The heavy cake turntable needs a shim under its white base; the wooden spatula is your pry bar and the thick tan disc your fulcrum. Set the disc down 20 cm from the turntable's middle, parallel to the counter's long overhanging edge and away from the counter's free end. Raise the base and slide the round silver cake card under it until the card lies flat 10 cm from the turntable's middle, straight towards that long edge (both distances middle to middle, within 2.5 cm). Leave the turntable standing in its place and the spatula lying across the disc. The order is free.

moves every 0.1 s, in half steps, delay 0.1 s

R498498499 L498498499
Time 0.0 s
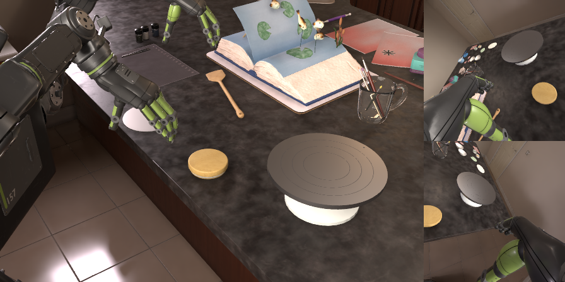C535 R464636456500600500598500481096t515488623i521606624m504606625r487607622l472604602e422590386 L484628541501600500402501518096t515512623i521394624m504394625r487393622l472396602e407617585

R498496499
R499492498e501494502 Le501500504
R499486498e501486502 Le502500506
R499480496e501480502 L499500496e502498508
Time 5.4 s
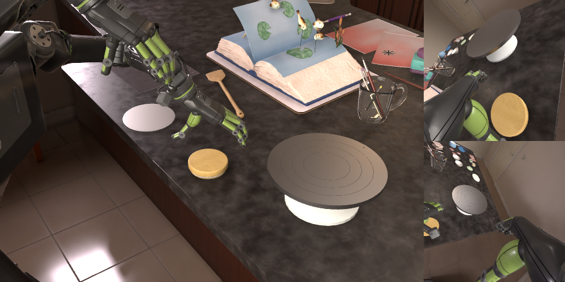C535 R465606456500600500598500481096t515488623i521606624m504606625r487607622l472604602e422560386 L495682507500600500401500513096t515536606i521370607m504369608r487369605l469375583e434650576

L498498499500502500500
hold
hold
hold
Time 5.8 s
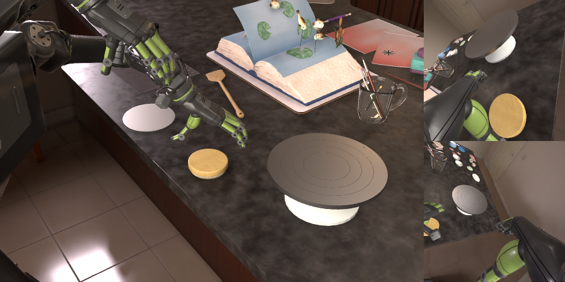C535 R465606456500600500598500481096t515488623i521606624m504606625r487607622l472604602e422560386 L495682506500600500401500514096t515536606i521370607m504369608r487369605l469375583e434650575

hold
L497496497
L495494497
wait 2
L497500497t500499501i500501501m500501501r500501501l500501501
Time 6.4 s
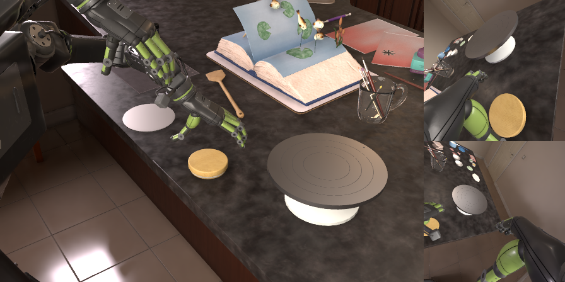C535 R465606456500600500598500481096t515488623i521606624m504606625r487607622l472604602e422560386 L495681506500600500401500514096t515536606i521370607m504369608r487369605l469375583e434650576

L497506497t500492508i500512510m500512510r500512510l502509510
L498512499t500488510
L498526499i500512509m500513509r500512509l502509509
L499538496t500492505i500511507m500512507r500511507l501510509
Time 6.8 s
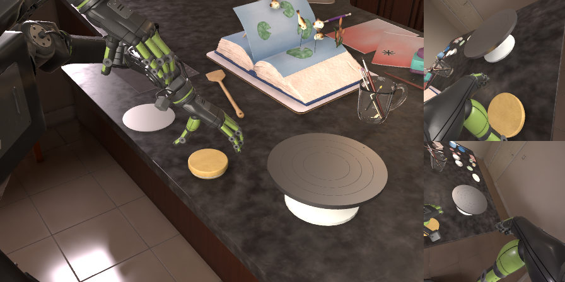C535 R465606456500600500598500481096t515488623i521606624m504606625r487607622l472604602e422560386 L495684506500600500401500514096t515527614i521380616m504380617r487380613l471383592e434651575

L499542496t500495503i500505504m500505504r500505503l500505504
L497540497t500496502i500505503m500504503r500505503l500505503
L497530497t500497502i500503502m500502502l500502502
L498518499t500496502
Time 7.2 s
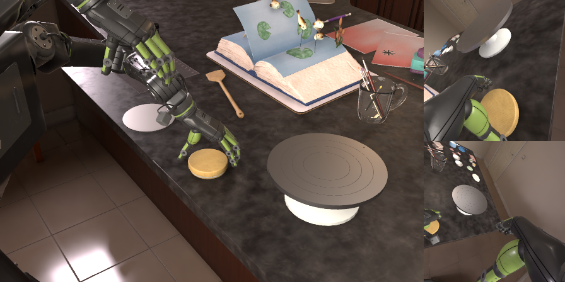C535 R465606456500600500598500481096t515488623i521606624m504606625r487607622l472604602e422560386 L495693505500600500401500514096t515520619i521388621m504388622r487388618l472391598e432654575

L498506499t500495501i500507502m500505501
Lt500504498i500501500m500501500
Lt500499501i500501500
Lt500488504i500504502m500502501
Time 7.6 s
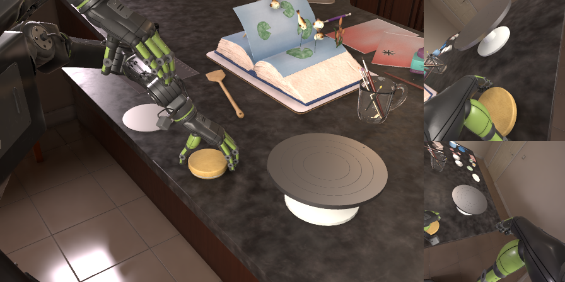C535 R465606456500600500598500481096t515488623i521606624m504606625r487607622l472604602e422560386 L495695505500600500401500514096t515519619i521393623m504391623r487389619l472392600e431655575

Lt500496503i500503502m500505502r500505502l500507504
Lt500490504i500509503m500511502r500512502l501511507
Lt500493502i500508501m500511501r500511502
Lt500490501i500506501m500512500r500511501l500505503
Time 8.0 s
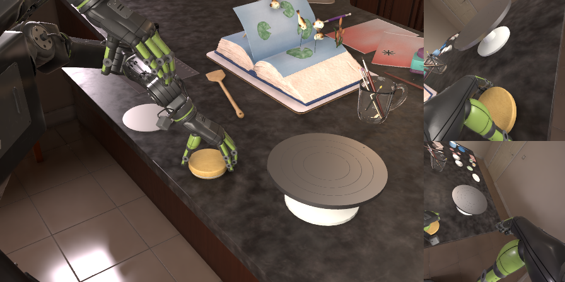C535 R465606456500600500598500481096t515488623i521606624m504606625r487607622l472604602e422560386 L495695505500600500401500514096t515511623i521398625m504398625r487397621l472400604e431655575

Lt500497501i500502501m500499500r500504500
Lt500492502i500503502m500501501
Lt499486503i500507502m500502501r500502500
hold
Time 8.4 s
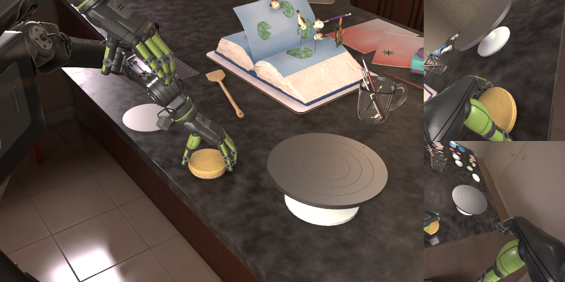C535 R465606456500600500598500481096t515488623i521606624m504606625r487607622l472604602e422560386 L495695505500600500401500514096t515511623i521398625m504399626r487402621l472403606e431655575

Lt499484504i499512501m500506500l501503501
hold
hold
L499490498t500484504i500507501
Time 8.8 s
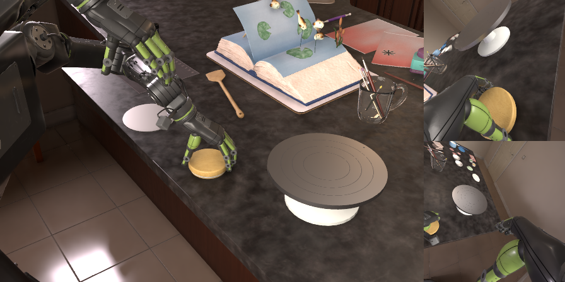C535 R465606456500600500598500481096t515488623i521606624m504606625r487607622l472604602e422560386 L495695505500600500401500514096t515511623i521402625m504399625r487402621l473406607e431655575

L501478498500498500500
L513464500499496498500
L529460506501492498500
L551472512502486499500
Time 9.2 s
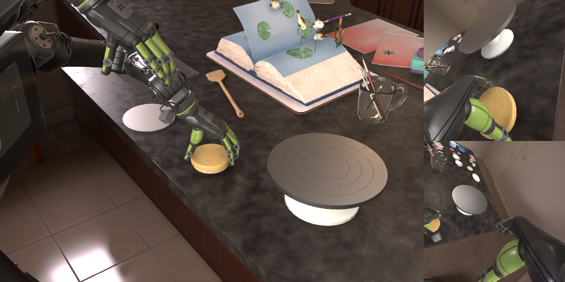C535 R465606456500600500598500481096t515488623i521606624m504606625r487607622l472604602e422560386 L497690506500600500401500511096t515510624i521401625m504399625r487402621l473406607e432654574

L574488518500480500500
L588496522500476500500
L590498522502476499500
L585498521501476498500
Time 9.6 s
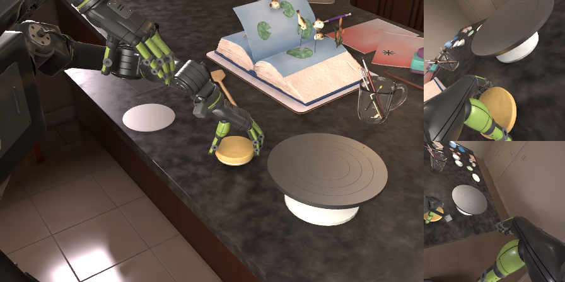C535 R465606456500600500598500481096t515488623i521606624m504606625r487607622l472604602e422560386 L514688510499600500400499496096t515510624i521401625m504399625r487402621l473406607e440656568

L576498519499478498500e537498464
L561502517501482498500
L545508512501488498500
L526516505501492498500
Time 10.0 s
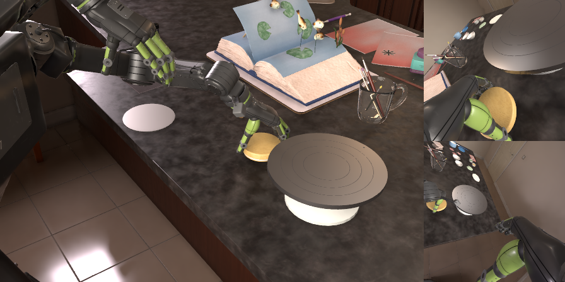C535 R465606456500600500598500481096t515488623i521606624m504606625r487607622l472604602e422560386 L530689514499600500402499481096t515510624i521401625m504399625r487402621l473406607e448656560

L511520503
L502520501
L500516500i499509501m501506500r501503501
L498508499
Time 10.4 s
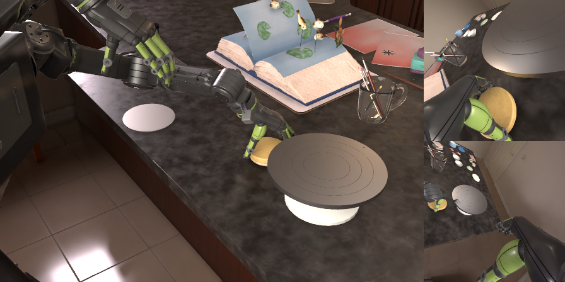C535 R465606456500600500598500481096t515488623i521606624m504606625r487607622l472604602e422560386 L533693515500600501402500478096t515510624i521401625m504399625r487402621l473406607e449657557

hold
hold
Lt499488503i499506502m500505501r501502500
Lt500496501i500502500m500502500r500501500
L498498499t500501500i500499500m500499500r500499500l500499500
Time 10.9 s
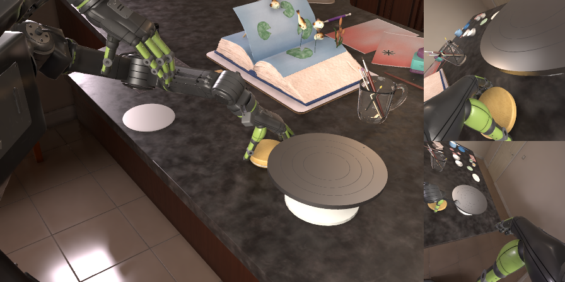C535 R465606456500600500598500481096t515488623i521606624m504606625r487607622l472604602e422560386 L533694515500600501402500478096t515511624i521400625m504398625r487401621l473406607e449658557

Lt500503499i500497500m500497500r500497500l500498499
Lt500505498i500498501m500495500r500496500l500496498
Lt500511494i500487495m500489496r500486497l500488493
Lt500506496i500490495m500492496r500488497l499482489
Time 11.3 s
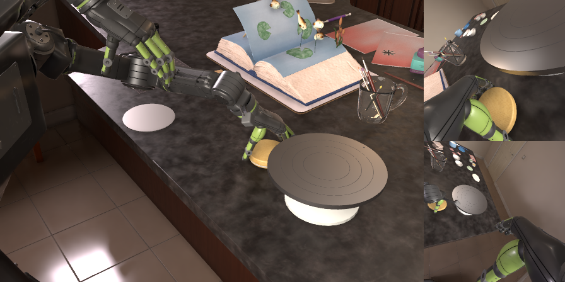C535 R465606456500600500598500481096t515488623i521606624m504606625r487607622l472604602e422560386 L533694515500600501402500478096t515515622i521397625m504395625r487398621l473405607e449658557

Lt500502498m500495497l499486491
Lt502499501i500496498l499492494
Lt502499501i500497498
Li500497498
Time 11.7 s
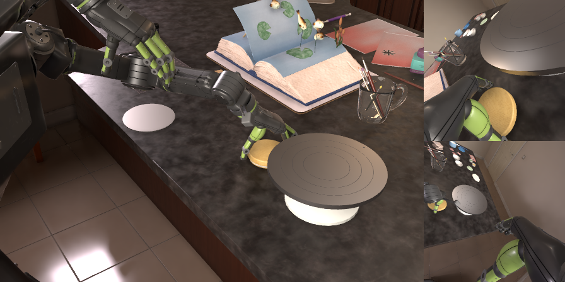C535 R465606456500600500598500481096t515488623i521606624m504606625r487607622l472604602e422560386 L533694515500600501402500478096t516519620i521391623m504388622r487387619l473392600e449658557

Lt498499500i500497498l499497498
Lt498500500i500496498
hold
Ll499500500
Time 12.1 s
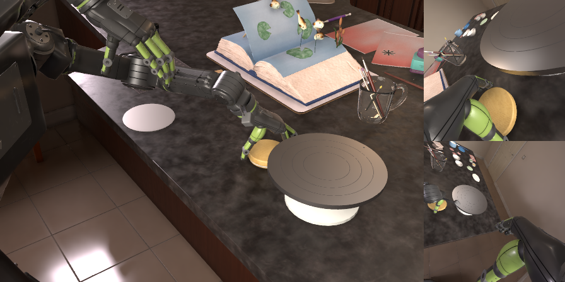C535 R465606456500600500598500481096t515488623i521606624m504606625r487607622l472604602e422560386 L533694515500600501402500478096t515518620i521392623m504388622r487387619l472389598e449658557

L498494499
R496494493 L498484499l500501500
R494488485 L498470499
R492478471 L492450502
R489472462 L481436512
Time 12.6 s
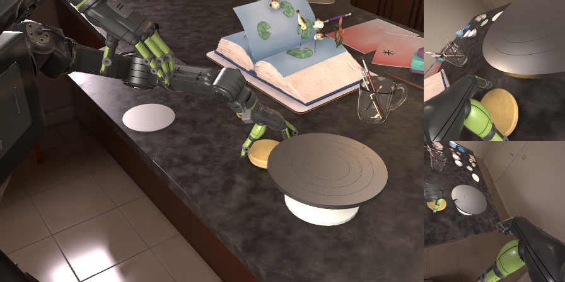C535 R464605455500600500598500481096t515488623i521606624m504606625r487607622l472604602e422560385 L533691515500600501402500478096t515518620i521392623m504388622r487387619l472391598e449657557

R490468457 L454452534
R491468461 L426480553l500500501
R490476474 L415496565e428472581
R493486483 L413500567498500501500
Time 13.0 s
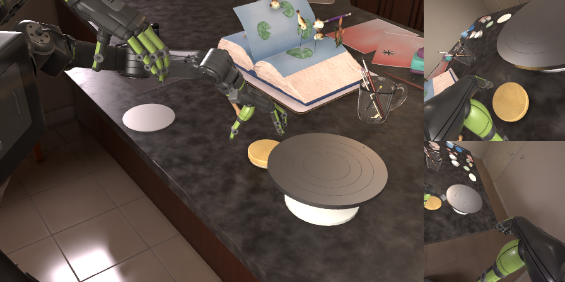C535 R463599447500600500598500481096t515488623i521606624m504606625r487607622l472604602e418560378 L524682522501600501402501478096t515518620i521392623m504388622r487387619l472390598e443653567

R497492490 L413502567
L413502565
L414500563
R497500497 L413498565501502502500
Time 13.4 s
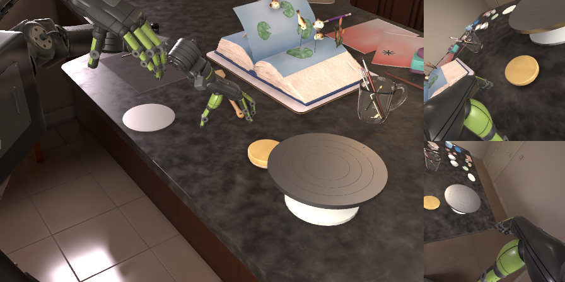C535 R462597445500600500598500481096t515488623i521606624m504606625r487607622l472604602e417561376 L503683540501600500402501478096t515518620i521392623m504388622r487387619l472390599e419633588

L414498563e428322523
L414500563e438328495
L413500567e436354481
L411498568
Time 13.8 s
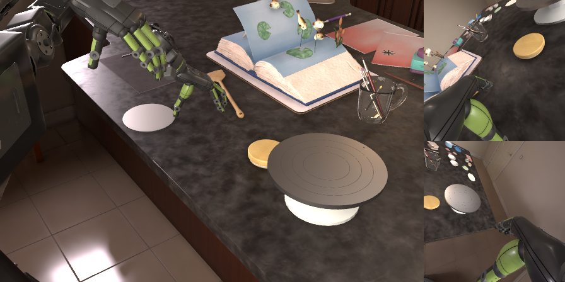C535 R462597445500600500598500481096t515488623i521606624m504606625r487607622l472604602e417561376 L486684552500600500402501479096t515518620i521392623m504388622r487387619l472390599e407604590

L413498565
L413500565
L413500567
R497498497 L415502565500502500500
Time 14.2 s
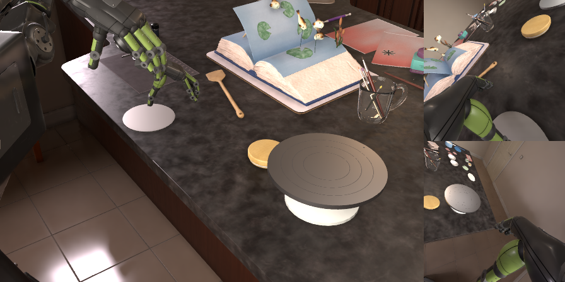C535 R462597445500600500598500481096t515488623i521606624m504606625r487607622l472604602e417561376 L468685567501600500402501479096t515518620i521392623m504388622r487387619l472390599e392585585

L423502558
L435500548
L452500535
L471500521
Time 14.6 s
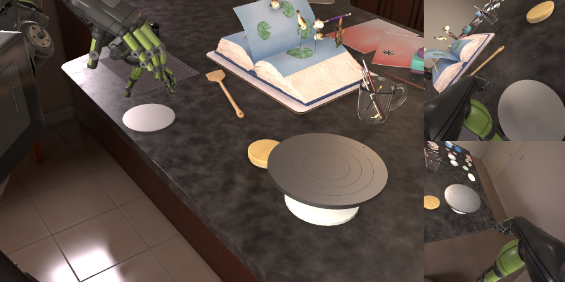C535 R462597445500600500598500481096t515488623i521606624m504606625r487607622l472604602e417561376 L451685580501600500402501480096t515518620i521392623m504388622r487387619l472390599e376580580

L488498508
L496498501
hold
hold
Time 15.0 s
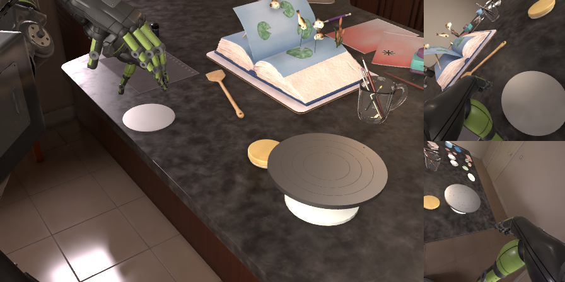C535 R462597445500600500598500481096t515488623i521606624m504606625r487607622l472604602e417561376 L447686583501600500402501480096t515518620i521392623m504388622r487387619l472390599e374580579

hold
hold
R497498497
hold
hold
R499498496
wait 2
Li500496498m500501501l500499499
Lt500499501i499498499m500519501r500508502l500501501
Lt500497502i497500500m500549489r500541499l501521508
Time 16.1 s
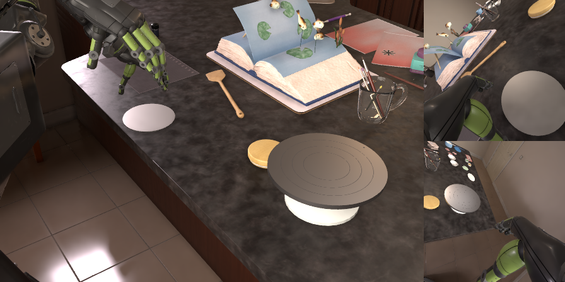C535 R462597444500600500598500481096t515488623i521606624m504606625r487607622l472604602e417561375 L447686583500600500402500480096t515518620i521392623m504388622r487387619l472390599e374580579

Lt500495503i495501500m502561466r502568473l505554501
Lt500494502i496501500m502545457r503561454l507567473
Lm502521469r503530451l505546456
Lr501506471l503517461
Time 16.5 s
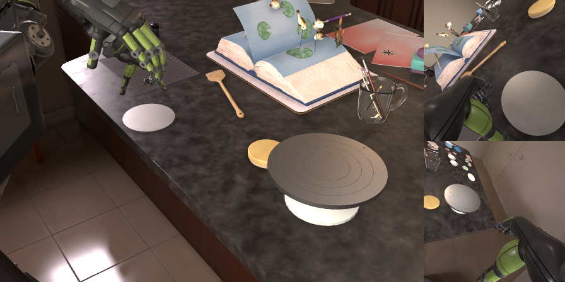C535 R462597444500600500598500481096t515488623i521606624m504606625r487607622l472604602e417561375 L447686583500600500402500480077t515514622i516393623m505450592r489454595l476444600e374580579

Lm500502493r500500489l500501482
Lm500501494l501500497
Lr500500499l501500498
hold
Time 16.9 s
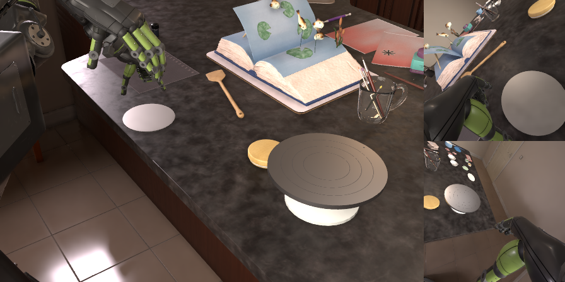C535 R462597444500600500598500481096t515488623i521606624m504606625r487607622l472604602e417561375 L447686583500600500402500480072t515512623i516394624m506456576r490460567l478461562e374580579

L499500498t500499501i500502501
L499506498l500500499
L500514500
L501524502
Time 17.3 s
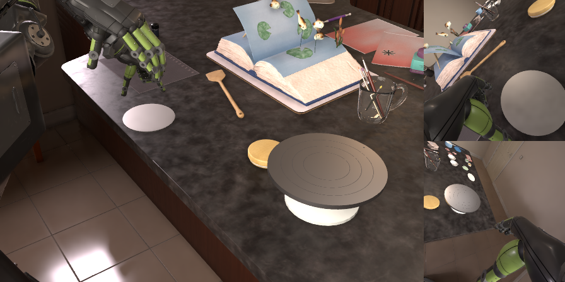C535 R462597444500600500598500481096t515488623i521606624m504606625r487607622l472604602e417561375 L447687583500600500402500480070t515511623i516396624m506457574r490460566l479461560e374580580

L501532502
L501534502498498501500
L501530502
L500522500
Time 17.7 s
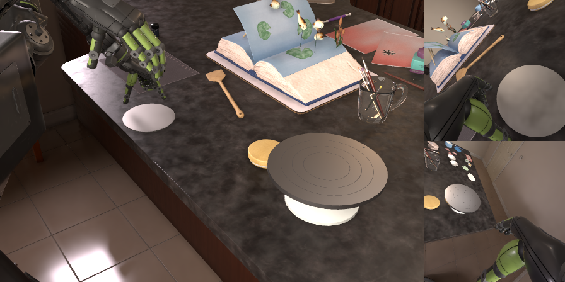C535 R462597444500600500598500481096t515488623i521606624m504606625r487607622l472604602e417561375 L447694584500600499402500479069t515511623i516397625m506457574r490460566l479461560e374588584

L499512498
L498504499
hold
hold
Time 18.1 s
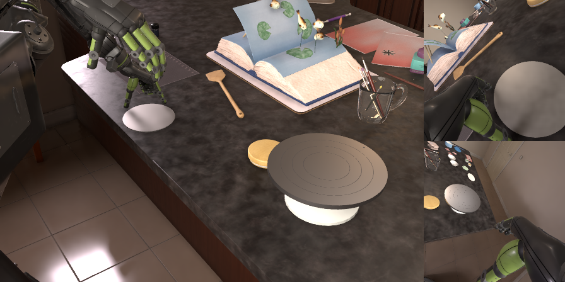C535 R462597444500600500598500481096t515488623i521606624m504606625r487607622l472604602e417561375 L447697584500600499402500480069t515511624i516397625m506457574r490460566l479461560e374591585

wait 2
L499500498
L504502493
L509502487
L514502475i500499500
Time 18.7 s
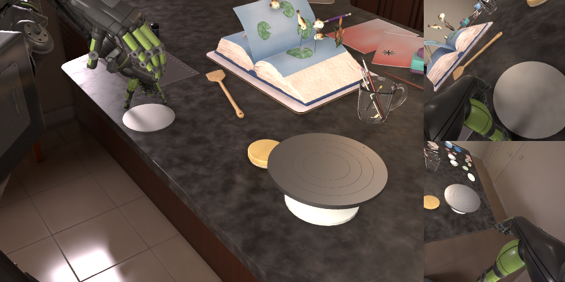C535 R462597444500600500598500481096t515488623i521606624m504606625r487607622l472604602e417561375 L448698584500600499402500479069t515511623i515397625m506457574r490460566l479461560e374592585

R499498498 L522502462502500501500
L532502451
L539502441
L545502433500502500500
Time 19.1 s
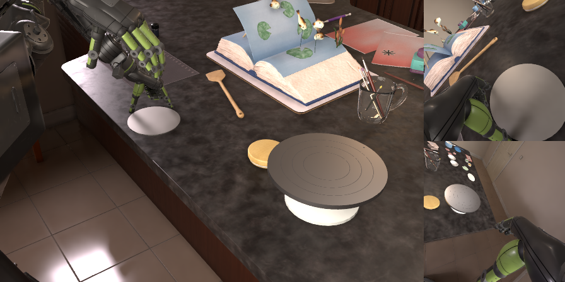C535 R462597444500600500598500481096t515488623i521606624m504606625r487607622l472604602e417561376 L454698576500600501402500479071t514512623i514395624m506457574r490460566l479461560e378595587

L548502428500504500500t501498500
L550502427t501498501
L551504427
L551504425498502501500t502497501
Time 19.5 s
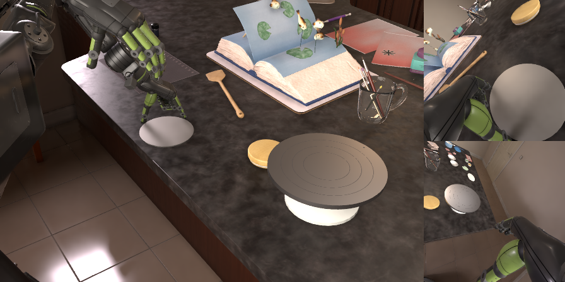C535 R462597444500600500598500481096t515488623i521606624m504606625r487607622l472604602e417561376 L464698561500600501402501481071t514512623i514395624m506457574r490460566l479461560e388602591

L548502423
L548504423501498502500t503496501i502501501
L546504422501496502500t503497501
L543504421498494501500i503502501
